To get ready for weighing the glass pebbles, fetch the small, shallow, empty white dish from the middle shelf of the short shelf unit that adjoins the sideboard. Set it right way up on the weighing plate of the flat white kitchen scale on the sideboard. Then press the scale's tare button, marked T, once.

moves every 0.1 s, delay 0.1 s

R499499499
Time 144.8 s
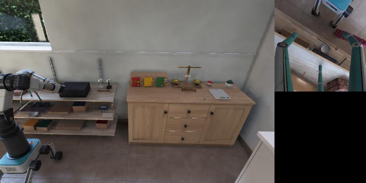C529 R221717589500600500400500498175t500404700i583548700m417548700e303679588

B497501498
B489504494
B478508489
B467512483
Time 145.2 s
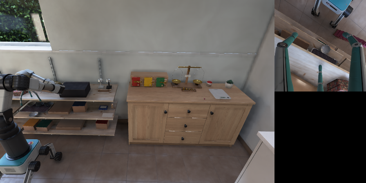C529 R222717586500600499400500499175t500404700i583548700m417548700e303679585

B458516478
B450519474
B444521471
B440522469
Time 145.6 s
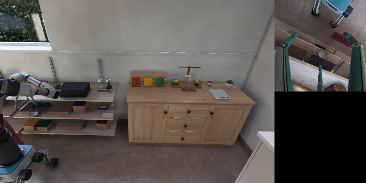C529 R221717567500600500400500506175t500404700i583548700m417548700e302679564

B438523468
B439523468
B441522469
B446520472
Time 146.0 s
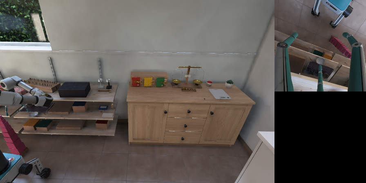C529 R218717538500600500401500516175t500404700i583548700m417548700e299679522

B452517475
B460514479
B470511484
B481507490
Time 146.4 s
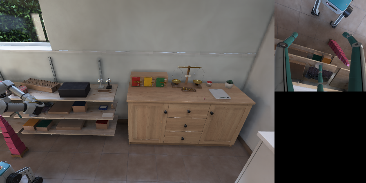C529 R216717522500600500402500522175t500404700i583548700m417548700e296679503

B492503496
hold
hold
hold
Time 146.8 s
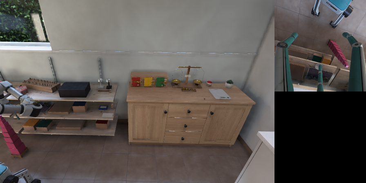C529 R215717519500600500403500523175t500404700i583548700m417548700e295679497

hold
hold
hold
R503504505502500502500t500501501i498499501m501499501e514495495
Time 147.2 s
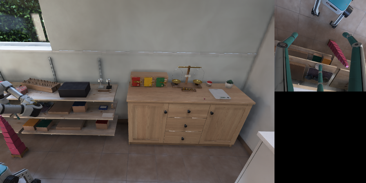C529 R215717519500600500403500523175t500404700i583548700m417548700e294679497

R507511512505501506500t500509503i489494504m511493504e528491488
R514520522508501510500t500502500i499499500m502499500e542494474
R519527529511502514500t500505499i497498499m504498499e547502460
R523532535513502516500t500507498i496497497m504498497
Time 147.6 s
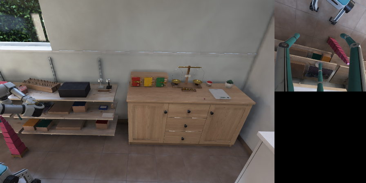C529 R218722524493600506403491524168t500408701i578545701m422545701e301677494

R525535538515502518500t500510499i492496499m507496499
R526536540516502519500t500510499i491495499m509495499
R526537540516502519500t500507501i490495502m510494502
R526537541516502519500t500521502i474485502m526485502
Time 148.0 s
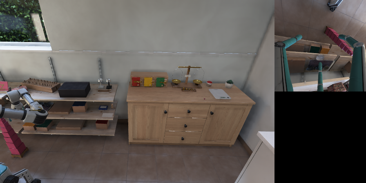C529 R224733538473594521408468523145t500421699i568539700m432539700e316680477

R526539541516502519500t500504500i498499500m501499500
R526540542516503519500t500504499i501500498m499501498e511512456
R527540542516503518500t500501499i503501498m498501498
R525537540515503516500t500510499i493496499m507496499
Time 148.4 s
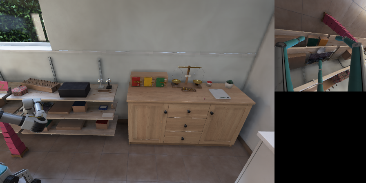C529 R232747555452579538419443517124t500432700i559534700m441534700e323685458

R522533535514503514500t500506500i492496500m507496500
R516525527511503511500t500519499i476487499m523487499
R511518519508502508500t500503500i498499500m503498500
R506509511t500511499i489493499m512493499
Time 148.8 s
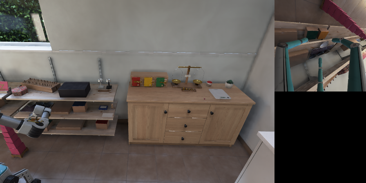C529 R238755565443567548428432511087t500447699i542524699m457525699e320690453

R502504505502501502500t500493500i510505500m491505500
hold
R499499500
Rm497502500
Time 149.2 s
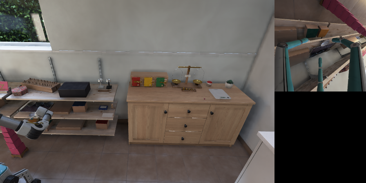C529 R239757567442564550430429510104t500441699i551529699m450529699e318693452

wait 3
R498498499
R498497498
hold
R499498499
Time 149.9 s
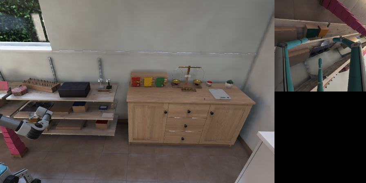C529 R239757567442564550430429510104t500441699i551529699m450529700e318692452

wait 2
R493501507t500501500i499500500m501500500
R486504516t500509500i489494500m511494500
R475508528t500503500i498499500m502499500
R467512536t500506500i496498500m504497500
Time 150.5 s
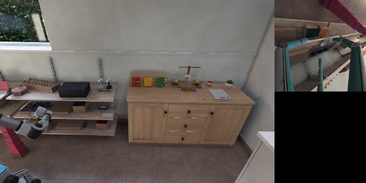C529 R237757569442564550430429510098t500444699i548528699m452528700e317693454

R461514543t500508500i495497500m505497500
R459515547t500512500i490494500m510494500
R459515548t500512500i490494500m510494500
R460514546t500512500i490494500m510494500
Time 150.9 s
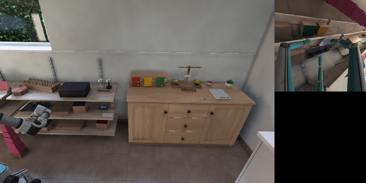C529 R224763585442564550430429510074t500457699i538522700m462522700e300698471

R465512539t500512500i490494500m510494500
R472509531t500512500i490494500m511494500
R482506520t500512500i489494500m511494500
R490503511t500512500i489494500m511494500
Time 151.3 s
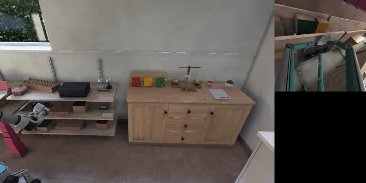C529 R213767598442564550430429510044t500473699i526515700m475514700e286699481

Rt500510500i489494500m510494500
R498499501t500508498i489494497m511493497
Rt500501500i499499500m501499500
Rt500504499i495497498m505497498
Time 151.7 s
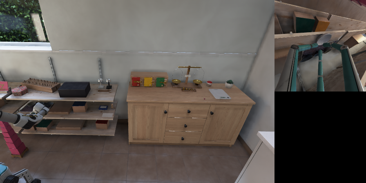C529 R211768600442564550430429510018t500485699i513508699m487508699e285698482

Rt500513496i484490494m516491494
Rt500502499i497498499m503498499
R498501501t500494502i506504503m493504503
R495505504
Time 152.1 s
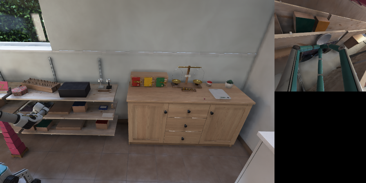C529 R211768600442564550430429510000t500492697i505502696m495502696e285698483

R491511508
R487516511
R486519513
R485520513
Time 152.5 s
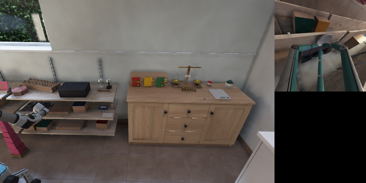C529 R209771602442564550430429510017t500485699i513508699m487507699e280699485

R486519512
R487517509
R490513507
R492510505
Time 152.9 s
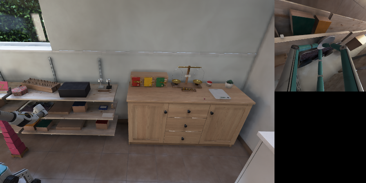C529 R204778606442564550430429510018t500485699i513508699m487508699e268698489

R494507504
R495504502
R497502501
hold
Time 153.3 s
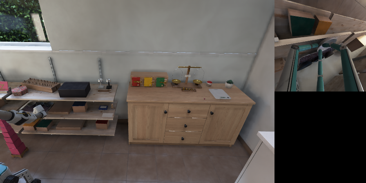C529 R202782608442564550430429510018t500485699i513508699m487508699e262697492

hold
R499498499501500500500
Rt500504500i496497500m504498500
hold
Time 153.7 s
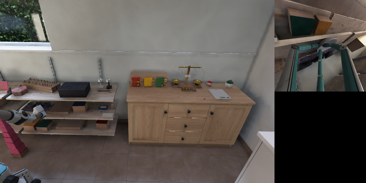C529 R202782608442564550430429509018t500485699i513508699m487507699e261697492

Rt500505500i496497500m504498500
Rt500499500i496498500m504497500
Rt500499500i496498500m504497500
Ri496498500m505497500
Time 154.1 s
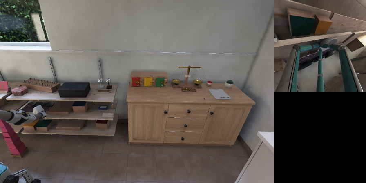C529 R202782608442564550430429509008t500488700i508504699m491506700e261697492

R500498499i496498500m505497500
R501497499t500504499i496498498m505497498
R502495498t500511497i488493495m512492494
R503492497m512493494
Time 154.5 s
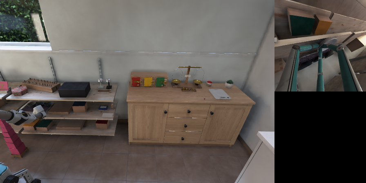C529 R202782608442564550430429509003t500488699i505502699m495503700e261697492

R503490495t500512496i485492493m514492493
R504488495t500513495i483491492m516490492
R505488494t500514495i482490491m518489491
R504488495t500515494i479489490m520488490
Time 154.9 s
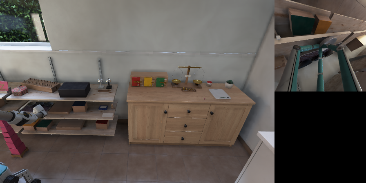C529 R203779607442564550430429509000t500490699i504502699m496503699e266698490

R503491495t500517493i477487488m522486488
R501493497t500519492i475486486m524485486
Rm524485487
hold
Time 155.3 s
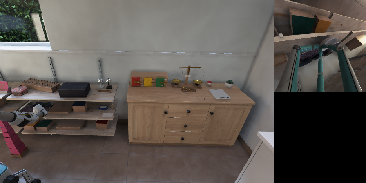C529 R205777606442564550430429509000t500491698i504502699m497503699e270698489

Ri475486487
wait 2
R506496493500501500500
R514494486500502500500
R525492477500504500500
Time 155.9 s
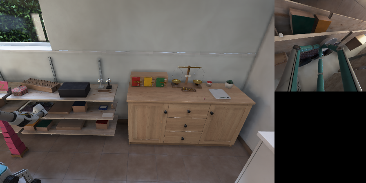C529 R205776605442564551430429510000t500491698i504502699m497503699e273699487

R532490470500505501500
R537489464500506501500
R541488460500506501500
R542487459501506501500
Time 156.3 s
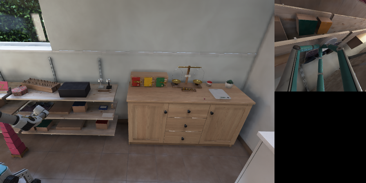C529 R215774597445564554431429513000t500491698i504502699m497503699e286701479

R542487459501506500500
R542486459500507501500
R542486460500507501500
R543487460500506501500
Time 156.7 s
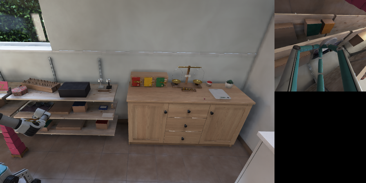C529 R230770584449564558432429518000t500491698i504502699m497503699e303700464

R543487460500506500500
R545485461500507500500
R546484463501507501500
R550483466501508501500
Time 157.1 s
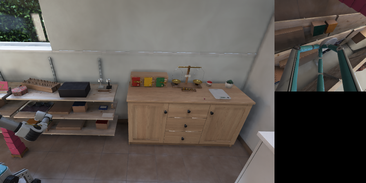C529 R245766572454564562434429524000t500491698i504502699m497503699e316695449

R553482468501509501500e532473460
R556480470501511500500e532469462
R557478472501511501500
R558478473501511501500
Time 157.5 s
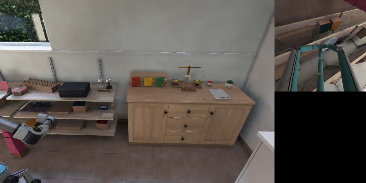C529 R264761561461563567437428530000t500491698i504502699m497503699e327687435

R558478473500511501500
R558478473500511500500
R558477474501511500500
R558477474501511500500e521453474
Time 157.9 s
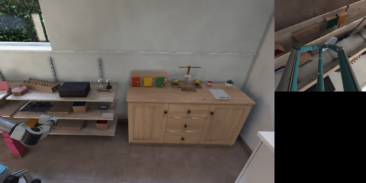C529 R285754553469562572442428538000t500491698i504502699m497503699e336674423

R558478474501512501500
R554479476501511500500
R549481478501510500500
R546482480501509500500
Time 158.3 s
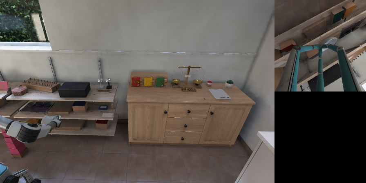C529 R305747544478562576448427545000t500491698i504502699m497503699e343659414

R545482480501509500500
R546481480501510500500
R550481478501510500500
R554480476501511500500
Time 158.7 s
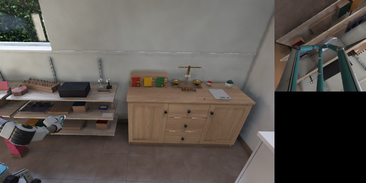C529 R324741537487561578454427550000t500491698i504502699m497503699e342652401

R559480474501512500500
R561478473501512500500
R561478473501512500500
R560477474501512500500
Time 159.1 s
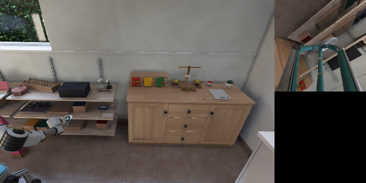C529 R341736530495561579460426554000t500492698i504502699m497503699e339651392

R557478475501511500500e488503478
R552479478501511500500e490503483
R543483481501509500500
R533486486500507500500
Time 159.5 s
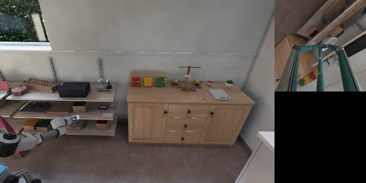C529 R362729522505560580467426558000t500492698i504502699m497503699e335650384

R520491491500504500500
hold
hold
hold
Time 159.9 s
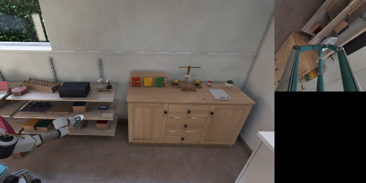C529 R371726518510560579471425560000t500492698i504502699m497503699e334650382

R499497499
hold
R499496499
R499492499e500497500
R499485500501500500500e502489500
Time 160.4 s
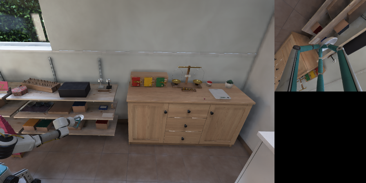C529 R371726518510560579471425560000t500492698i504502699m497503699e334649382

R499477500e503481500
R498471500e504475500
R498466500e504470500
R498465499e504468500
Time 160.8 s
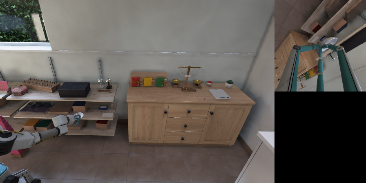C529 R371717519510559580471425559000t500492698i504502699m497503699e336640382

R499466499e504468500
R499470499e503472501
R499472499e502474500
R499472499e502474501
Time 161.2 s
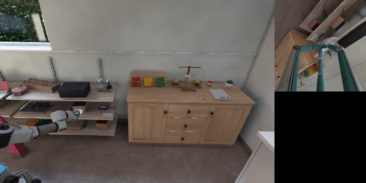C529 R371707519510559580471425559000t500492698i504502699m497503699e337629382

R498471499e502472501
R498469499e502470501
R498468499e502470501
R499468498e502470500
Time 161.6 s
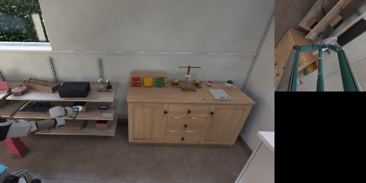C529 R371699519510559580471425559000t500492698i504502699m497503699e338621382

R499472498e501475500
R499474499e501476501
R499474499e501476501
R498473499e501476501
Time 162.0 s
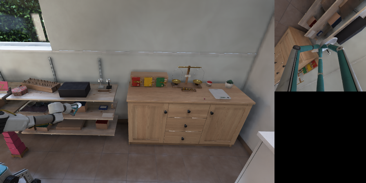C529 R371690519510559580471425559000t500492698i504502699m497503699e339610382

R498475498e500478500
R498474498e500477500
R499474498e500476501
R498475498e500477501
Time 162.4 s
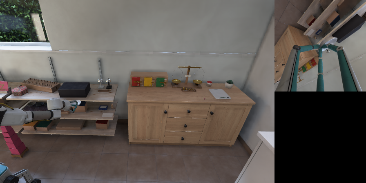C529 R371683519510559580471425559000t500492698i504502699m497503699e339601383

R498481499e500482502
R498488499499501499500e500489502
R499493499e500495501
hold
